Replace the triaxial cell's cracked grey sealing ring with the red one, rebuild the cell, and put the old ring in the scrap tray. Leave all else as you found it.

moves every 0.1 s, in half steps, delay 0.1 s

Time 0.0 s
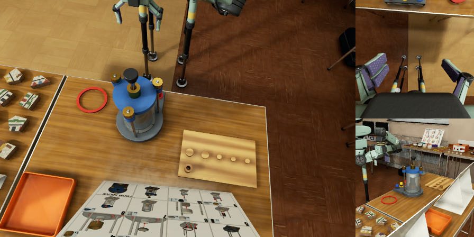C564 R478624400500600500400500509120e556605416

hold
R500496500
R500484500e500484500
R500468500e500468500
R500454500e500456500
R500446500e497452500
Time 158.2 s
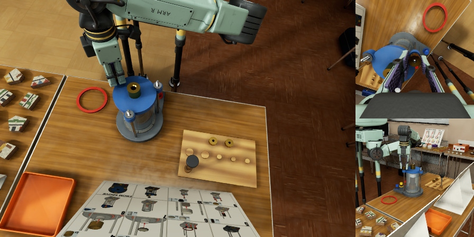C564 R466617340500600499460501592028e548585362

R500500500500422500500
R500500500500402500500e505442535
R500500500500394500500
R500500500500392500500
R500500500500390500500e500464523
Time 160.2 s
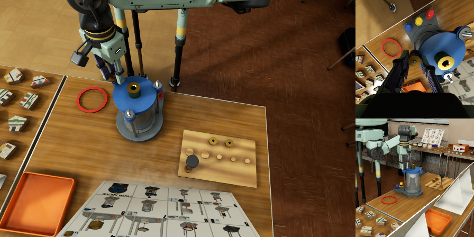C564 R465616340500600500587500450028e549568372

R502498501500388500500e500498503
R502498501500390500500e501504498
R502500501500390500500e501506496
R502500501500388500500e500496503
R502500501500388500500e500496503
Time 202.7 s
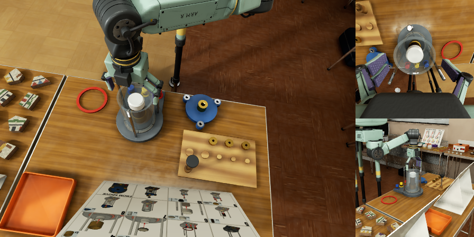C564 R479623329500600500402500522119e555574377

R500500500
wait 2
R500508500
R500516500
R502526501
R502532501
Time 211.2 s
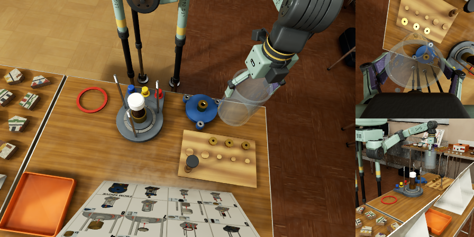C564 R560612328500600500403500477107e568578414

R558540530500490500500
R553546524500490500500
R539554515501488498500
R521558509500490497500
R508556503498490499500
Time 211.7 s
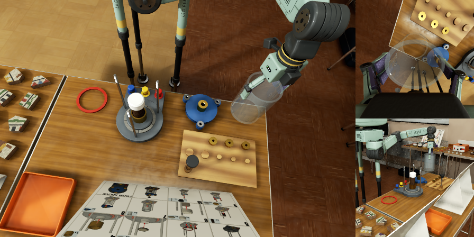C564 R574624335500600500406500467107e569582423

R503550502500490500500
R500538500502488501500
R498528499500490500500
R498522499
R500514500
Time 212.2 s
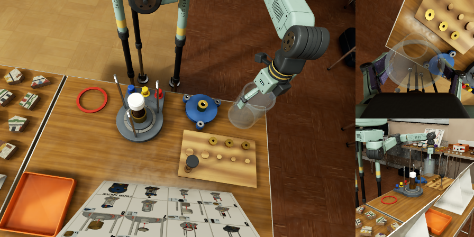C564 R575636335500600500409500458107e570588424

R499512502
R499512502
R500514500
R500512500
R500508500
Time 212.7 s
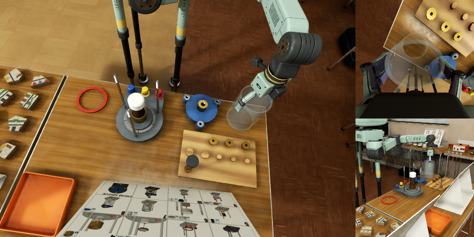C564 R575641335500600500409500458107e570590425

hold
hold
R500498500500500500514
R500500500
hold
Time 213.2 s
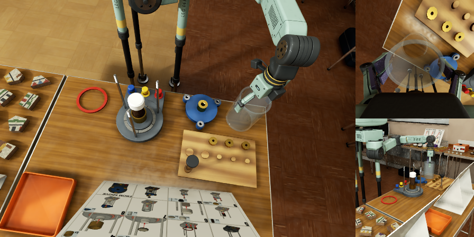C564 R575642335500600500409500458108e570591425

hold
hold
hold
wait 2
R497490500
R499476502
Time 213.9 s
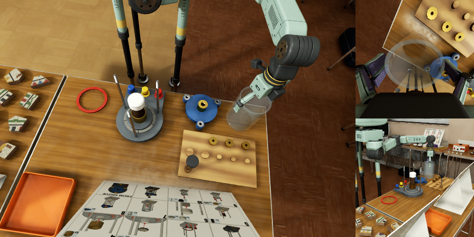C564 R575642335500600500409500458120e570591425

R500460500
R501450498500502500500
R498436499500514500500
R490428500500526500494
R471434498500524500500
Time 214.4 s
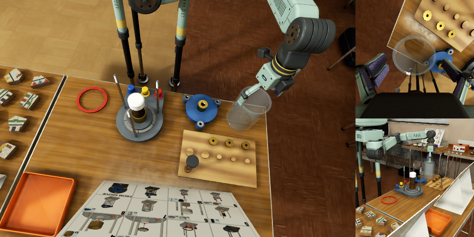C564 R575629335500600499407500464120e569586424

R452444493502518501486
R432456489502514501500
R419464487500512500490e492470481
R413470487500512500500
R413472487500512500487
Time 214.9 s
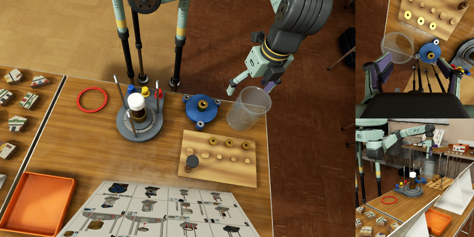C564 R559616333501600499402500479100e568579421

R414474486502512501500
R413472484502512501487
R413474484502512501500
R413476487499512502491e487474464
R411482490499512502500
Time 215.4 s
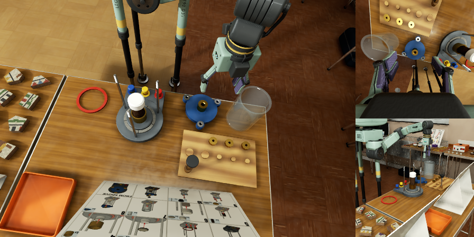C564 R536609329501600500401501490081e565573412

R411486496499512502496
R409492499502512501500
R408498501502512501500e490496454
R406500502499512502500
R405500504499512502495
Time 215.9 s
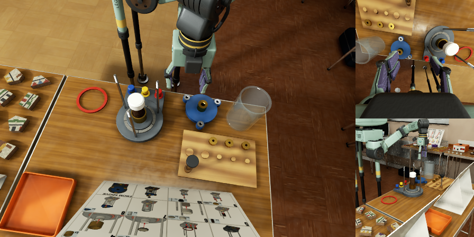C564 R512607329501600500400501501075e562568402

R407498505500512500500e482498439
R406498502502512501496e480510428
R412504502502512501500
R425508502500512503500
R442514502499512502500
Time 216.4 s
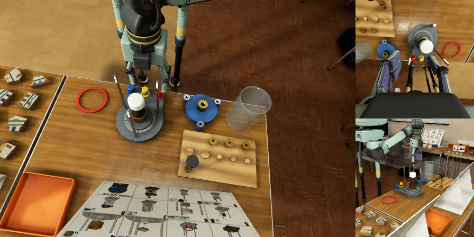C564 R488607329501600500401501511068e557567386

R460520502500512500500
R474526500500512500500
R483530499499512502503
R491536498499508502503
R497540500502502501503
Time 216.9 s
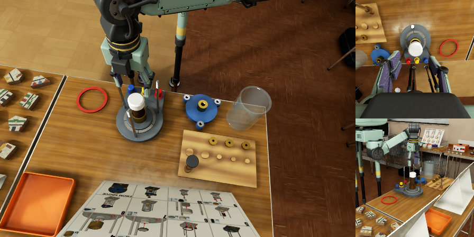C564 R480613330501600499402501522070e554568379

R500544500502500501495
R500544500
R500540500e506510499
R500528500
R500516500
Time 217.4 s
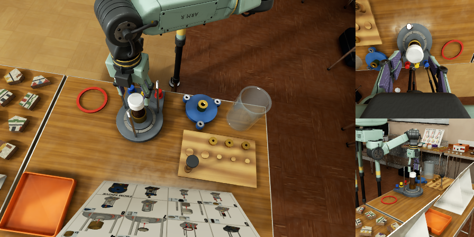C564 R480624330500600500403500522066e555573377

hold
hold
hold
R500508500500500500503
R500518500500500500496
R500528500
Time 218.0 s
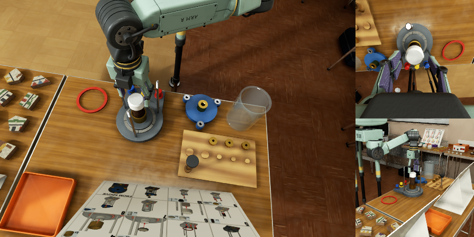C564 R479626329500600500403500522066e556574377

R500532497498500499491
R500530500
R500524500
R502514501
hold
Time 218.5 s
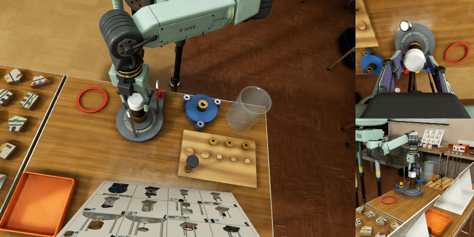C564 R479633329501600500403501522060e556577376

hold
R500500500500500500486
hold
hold
hold
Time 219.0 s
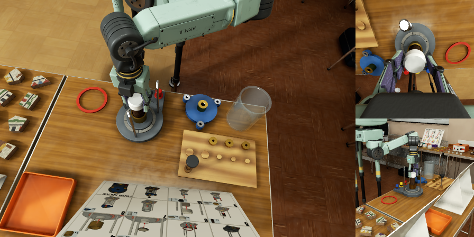C564 R480634329501600500403501522052e556577376

hold
hold
R500500500500500500495
hold
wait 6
R500496500
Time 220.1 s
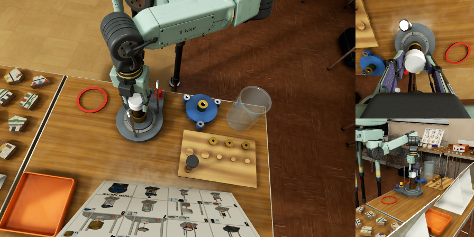C564 R480634329501600500403501522049e556577376

R500492500
R501490498
R501492498
hold
R500498500
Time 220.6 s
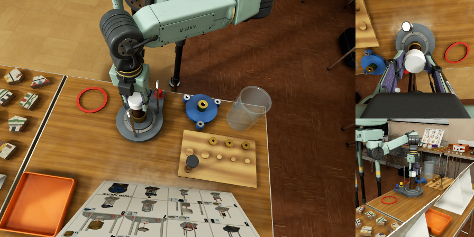C564 R480632329501600500403501522049e556577377

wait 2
R500492500
R500484500
R499478502
R499478502
R500476500
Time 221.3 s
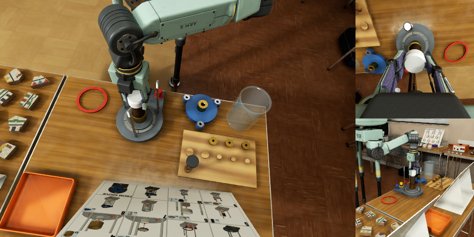C564 R480630329501600500403501522049e556575377

R500478500
R500480500
R500482500
R500490500
R500496500
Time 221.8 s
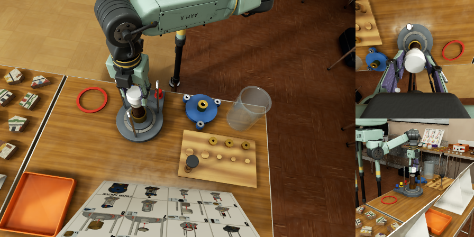C564 R480624329501600499403501522049e555573377

hold
hold
R500488500
R500476500500498500500
R500460500500496500500
R501450498e491474508
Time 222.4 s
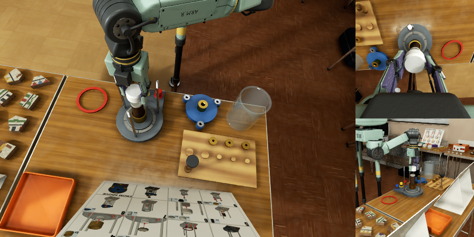C564 R480621329500600500402501522049e555572377

R507442495502498501500
R518440494500498500500
R538456484500496500500
R560476476
R576494471
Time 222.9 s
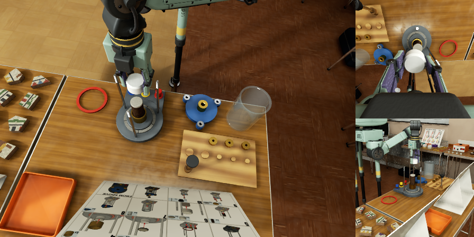C564 R483608328500600499402500519049e554567380

R582504471500498500500e523518529
R586508469498496499500
R588508470498496499500
R589510471
R585512473501498498500
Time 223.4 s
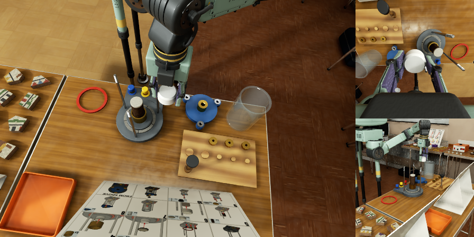C564 R505608320500600500401500517049e560573387

R574528474500496497500
R564548474
R553564481498498499500
R547576486500498500500e515536517
R536582490500496500500
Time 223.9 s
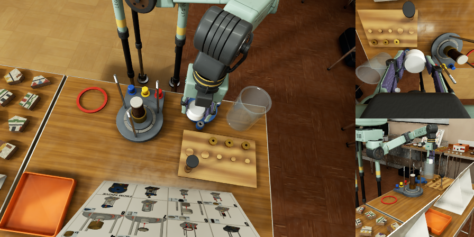C564 R524617313500600500401500514049e564581390

R523584493
R511586496498498499500
R503588500498498499500
R498586499498496499500
R501584498
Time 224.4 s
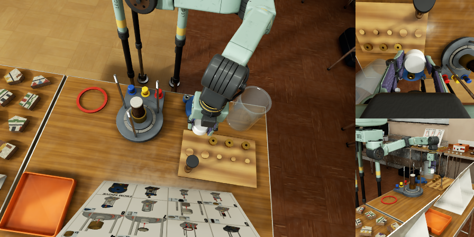C564 R529640312500600500401500512049e567592393

R501576498500498500500
R500564500499498502500
R497548500499496502500
R499536502
R500526500
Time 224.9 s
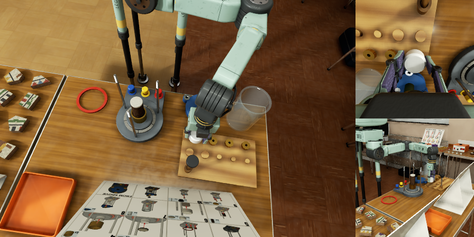C564 R529659312500600500400500509049e568601393

R500520500
R500516500
R500514500
R500514500
R500512500
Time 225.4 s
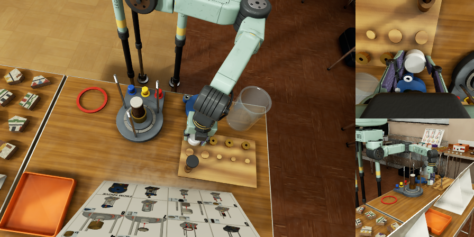C564 R529664312500600500400500509049e568604393

R500508500
hold
hold
R500502500500500500515
R500502500500500500512
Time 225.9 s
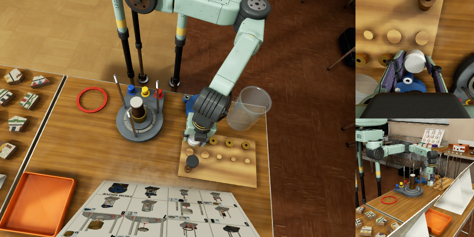C564 R529666312500600500400500509049e568605393

hold
hold
R500498500
hold
hold
